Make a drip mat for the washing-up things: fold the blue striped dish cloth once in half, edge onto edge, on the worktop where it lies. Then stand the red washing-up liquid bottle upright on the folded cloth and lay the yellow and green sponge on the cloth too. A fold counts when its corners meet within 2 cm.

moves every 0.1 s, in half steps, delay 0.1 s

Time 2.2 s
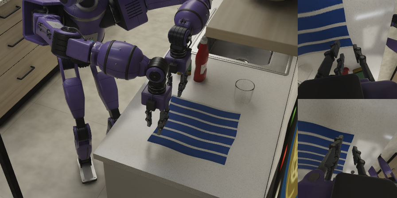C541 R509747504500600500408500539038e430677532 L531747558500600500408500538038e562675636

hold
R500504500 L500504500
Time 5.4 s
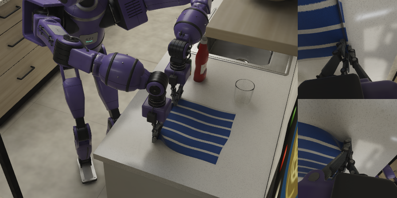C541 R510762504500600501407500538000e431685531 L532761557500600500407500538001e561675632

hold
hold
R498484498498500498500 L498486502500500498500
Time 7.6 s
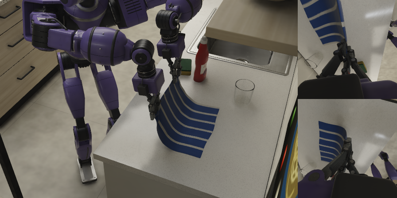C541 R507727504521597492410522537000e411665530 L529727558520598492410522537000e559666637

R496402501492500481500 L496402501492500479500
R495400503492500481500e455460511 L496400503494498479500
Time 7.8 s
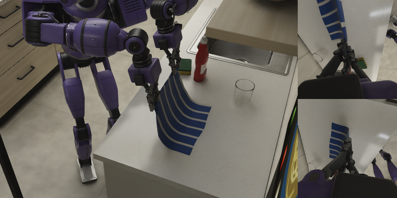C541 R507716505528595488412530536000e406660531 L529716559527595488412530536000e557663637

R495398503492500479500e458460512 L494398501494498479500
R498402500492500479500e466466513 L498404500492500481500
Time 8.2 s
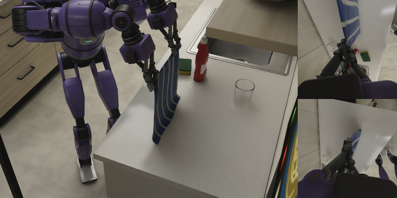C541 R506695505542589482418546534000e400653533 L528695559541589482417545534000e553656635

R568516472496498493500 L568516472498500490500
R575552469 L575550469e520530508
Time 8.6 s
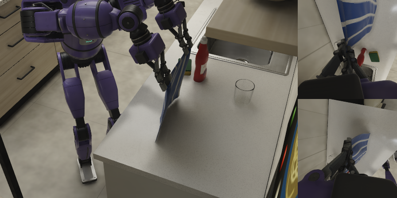C541 R520699499546587482419550532000e414660533 L542700553546587482420550533000e556661636

R560580476 L560578476
R555586477 L555584479
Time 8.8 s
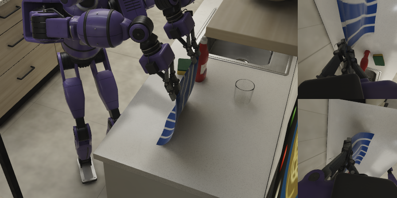C541 R526705497546587482419549532000e418663533 L548706551546587482420550533000e557663637

R549590480 L549590482
R544592483 L544592483
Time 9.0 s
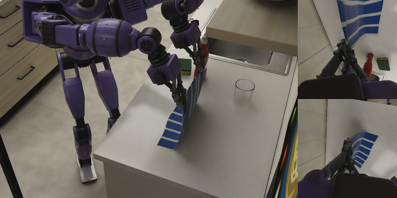C541 R533717494546587482419549532000e427671533 L555717548546587482420550533000e559666637

R538586484 L538586484
R534576485 L532578488e509524494
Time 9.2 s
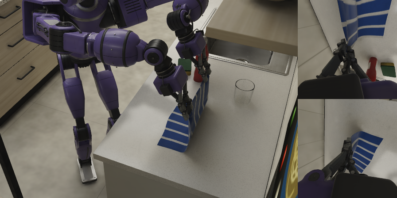C541 R538727492546587482419550532000e432678533 L560727546546587482420550533000e559668636

R526562489 L527562491
R521546492 L521548494
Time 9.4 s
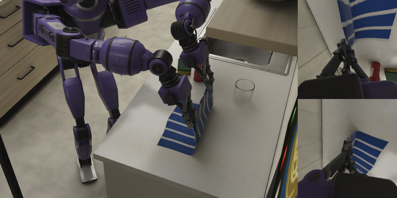C541 R542735490546587482419550532000e436682534 L564735545547587482420550533000e560671635

R511526496 L509526496
R504510499 L504512499
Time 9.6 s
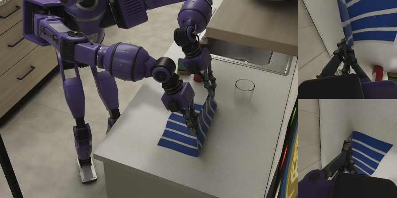C541 R544739490546587482419550532000e438685535 L566739544546587482420550533000e560671635

hold
R500502500
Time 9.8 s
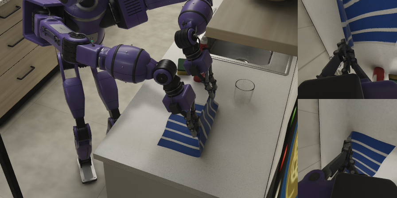C541 R544740489546587481420550532000e438685535 L566740544546587481420550533000e560671635

hold
hold
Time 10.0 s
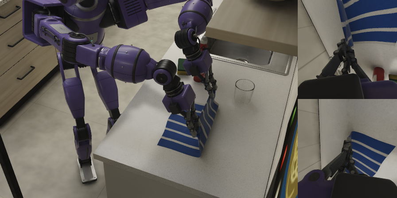C541 R544740489546587481420550532000e438685535 L566740544546587481420550533000e560671635

hold
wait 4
R485514505504500507500 L485512505504500507500
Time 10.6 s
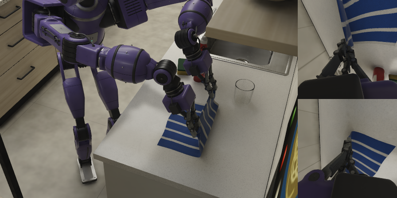C541 R544740489546587481420550532000e438685535 L566740544546587481420550533000e561671635

R470528512507500517500 L469528510507500517500
R460536514509500523500 L460538514509500523500
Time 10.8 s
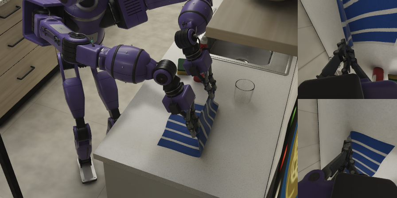C541 R541742490543589483418546533000e438685535 L564742545543589483418546534000e560672634

R454540515511500524500 L454540515509500525500
R451544518511500526500 L451542518511500526500
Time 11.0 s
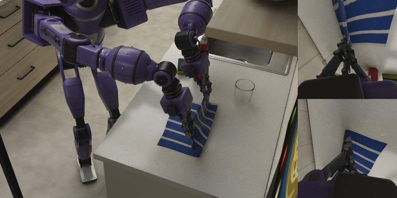C541 R537746492535593486414537535000e438686535 L559746546535593486414537535000e561672634

R449544518512500528500 L451544518512500528500
R451540518512500528500 L453542518512500528500
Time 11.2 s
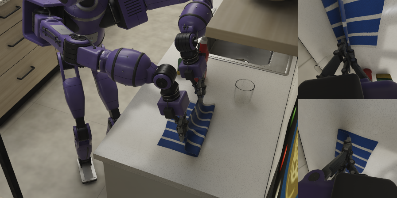C541 R531751494525596490411527536000e439688535 L553751548525596490411527536000e561673633

R454536517510500529500 L454538517512500528500
R460530516509500525500 L460530514509500525500
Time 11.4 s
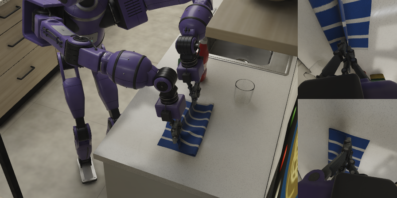C541 R526755496515599494408516537000e441689536 L548756550515599495408516537000e561674632

R468524512508500521500 L468522512506500521500
R477520509505500515500 L478518511505500515500
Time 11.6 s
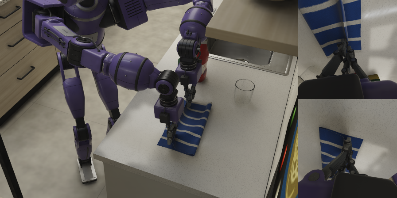C541 R522759497506600498408507537000e443691537 L544759552506600498407506537000e561675632

R487518507504500509500 L487518507504500507500
R494510501 L495512503503498504500
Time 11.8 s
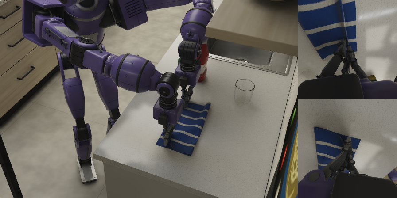C541 R520761498502600499407502537000e444692538 L542761553501600499407501538000e561675631

R498504500500500502500 L498504500
hold
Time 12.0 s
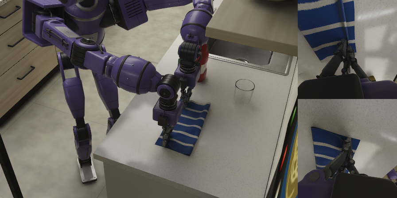C541 R519761498500600500407500537000e445693538 L541761553500600500407500537000e561675631

hold
R500502500500500500540 L500504500500502500540
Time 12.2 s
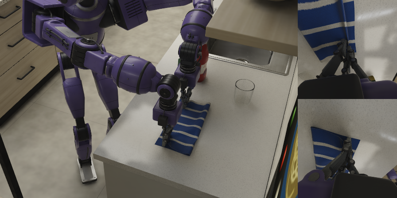C541 R519762499500600500407500537000e445693538 L541761553500600500407500537000e561675631

R498502500
R496504501 L498506502500500500500
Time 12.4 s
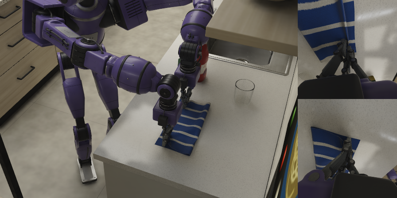C541 R519762499500600500407500537000e444693538 L541761553500600500407500537000e561675631

R494504501
R494506501 Le502508500
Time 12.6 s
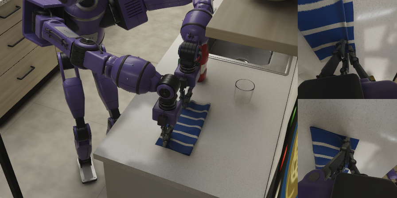C541 R518761499500600500407500537012e443692537 L540761553500600500407500537022e561675631

R496510501 L504512499
Re498496498
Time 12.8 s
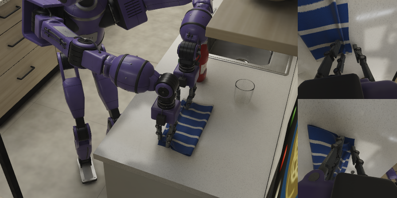C541 R518761499501600500407501537039e442691536 L540761553500600500407500537039e561676631

hold
hold
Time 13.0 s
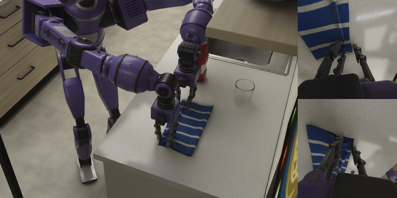C541 R517761499501600500407501537038e442690536 L541761553500600499407501537039e561676631

hold
R502486498 L502486500
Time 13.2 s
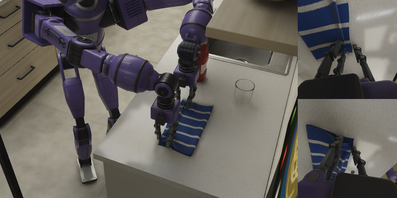C541 R517761499501600500407501537039e442690536 L541761553500600499407501537039e561676631

R500460498 L502460500
R500436500 L502436500
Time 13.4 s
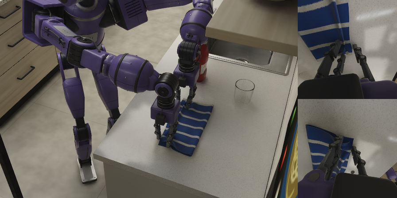C541 R518759499500600500407500537040e442688536 L541759553500600500407500537040e561675632

R498426502 L498426502
R498432502 L498432502
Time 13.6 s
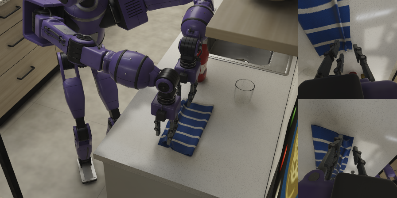C541 R517751499500600500407500537040e442684537 L541751553500600500407500537040e561673634

R500448500 L500448500e499494506
R502472498 L502470498e500500502
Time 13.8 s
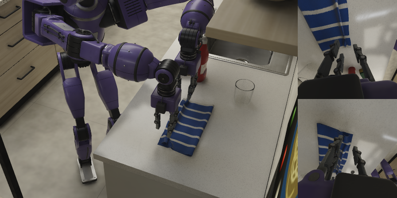C541 R517744500500600500407500537040e442682538 L541744553500600500407500537040e561672635

R502488498 L502488498
hold
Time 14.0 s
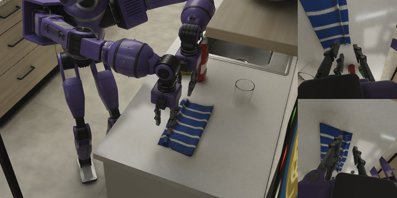C541 R517741499500600500407500537040e443681539 L541741553500600500407500537040e561672635

L500500500
hold
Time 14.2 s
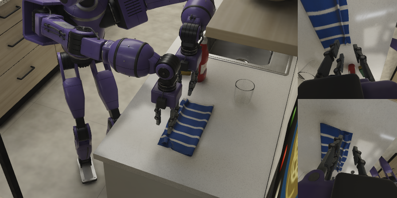C541 R517741499500600500407500537040e443681539 L541741553500600500407500537040e560672634

R500500500
R494498501 L501496504498500500540
R466490505 L510468520489502504540
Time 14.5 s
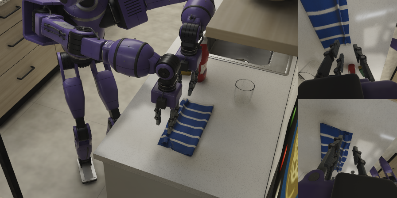C541 R517741499500600500407500537040e442681538 L541741553500600500407500537040e561672635

R434480509 L518438539480504510540
R417472514 L523422553474504513540
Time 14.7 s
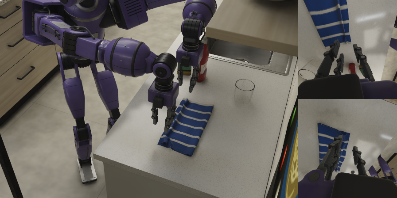C541 R510739500500600500407500537040e433677534 L543734557496600492408500539044e563672645

R411470515e398454469 L523418557471506516540
R411472514 L527422556471506516540
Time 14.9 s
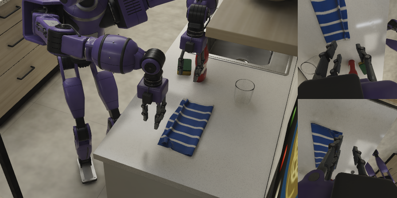C541 R501736502501600499407501537040e421672530 L546725564490598480409499541078e564675658

R411472512 L530430557471506516526
R413472511 L528440558471506516500
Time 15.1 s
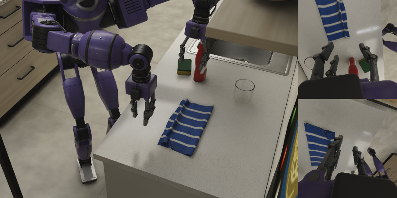C541 R491733503501600499407501537040e410668528 L549717570484594469410499543081e564680670

R413472513 L526450560471506516500
R415472515 L526460560471506516500e483550589
